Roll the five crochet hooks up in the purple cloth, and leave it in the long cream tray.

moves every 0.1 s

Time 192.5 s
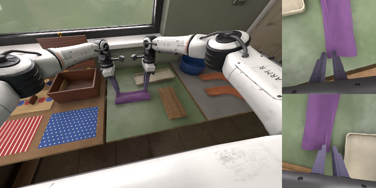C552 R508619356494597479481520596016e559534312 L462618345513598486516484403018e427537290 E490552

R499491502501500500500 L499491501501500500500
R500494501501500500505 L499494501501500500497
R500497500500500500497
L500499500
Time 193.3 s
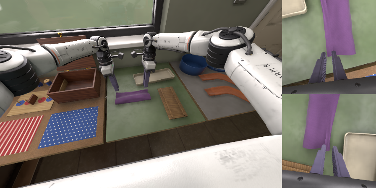C552 R507616357494598479481519596018e560532312 L462615346513598487516485403016e425535289 E490552

R499498499501500500500 L498498498501500500500
R499497497501500500509 L496494495502500500505
R498496495502501500500e506490500 L492489490504500500500
R497496493503501499516 L490486486506499500510
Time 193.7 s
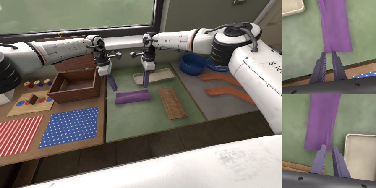C552 R507615355494598482482517597031e561530312 L459612342512599492517490402016e418531287 E490552

R496494491503500499500 L489483484507499499500
R495495490503500499506 L488483482507500499514
R495496491503500499500 L486483481506500500500
R494497491503500500504 L485484480506499500504e471481478
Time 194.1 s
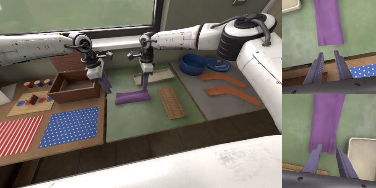C552 R505613351495599486482513598040e564526312 L454606336513599502517500402030e402523279 E490552

R494499490503500500500 L485486479505499500500
R492500489502500499503 L484487476505500500504
R489502488502500499500 L481488474505499500500
R487503487503500499504 L478488472505499500505
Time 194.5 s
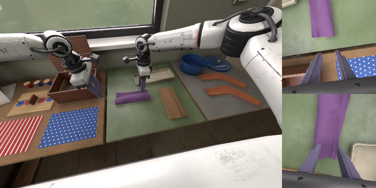C552 R500613346497600491482508598051e565523311 L445599324513598513519510402043e388517267 E490552

R487503486503500498500 L477487471505499500500
R487502487503500498500 L477488471504499500503
R486503487503499499500 L478490471504500500500
R487503488503499499504 L480491473504500500503
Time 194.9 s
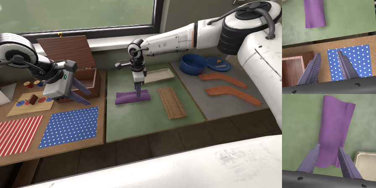C552 R495614341499600495482504598051e561521311 L437594312513597520520518404046e376516249 E490552

R488502490503500499500 L483491476503499500500
R490502491502500499500e490494498 L486493480503499500500
R493502493 L490495486e492502479
R495501495 L493497491501500500500
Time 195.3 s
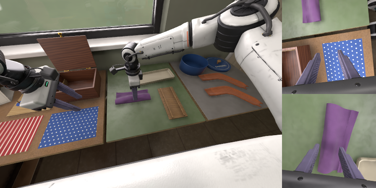C552 R490615337501600499482501598055e557519310 L430591303513596526521523405049e370518236 E490552

R498501498500500500500 L497498496
R500501499500500500504 L499500498499500501504
hold
L500500500500500500500
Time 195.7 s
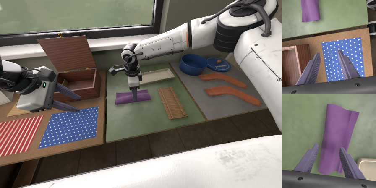C552 R490615336501600499482501598059e556519310 L429591302512596526521523405049e369519234 E490552

R500499501500500500497
L500500500500500500504
R500500500 L500500500500500500497
hold
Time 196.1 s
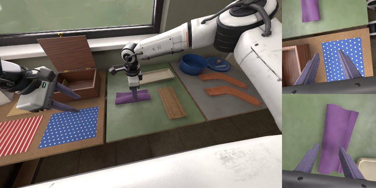C552 R490615336500600499482501598056e556519310 L429591302513596526521523405050e369519234 E490552

hold
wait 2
R500501500501500500500
R500503500
R500504500501500500505
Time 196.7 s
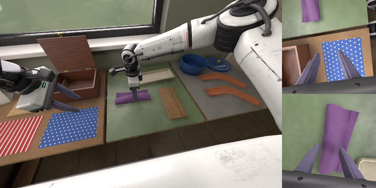C552 R490616336501600500482501598056e556519310 L429591302513596526521523405050e369519234 E490552

R500505500501500500500
R499506500501500501500
R499506500501500501503
R500506500501501500500
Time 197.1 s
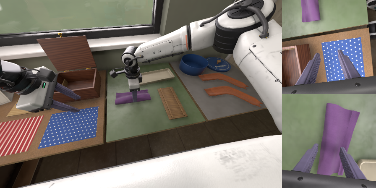C552 R490618336500600501482499598061e556520310 L429591302513596526521523405050e369519234 E490552

R500506500
R500506500501500500500
R501505500
R500505499
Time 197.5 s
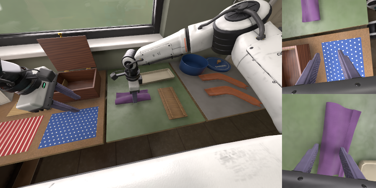C552 R490621336500600502482498598059e556521311 L429591302513596526521523405050e369519234 E490552

R500505500
R499505501
R499505501
R500504500
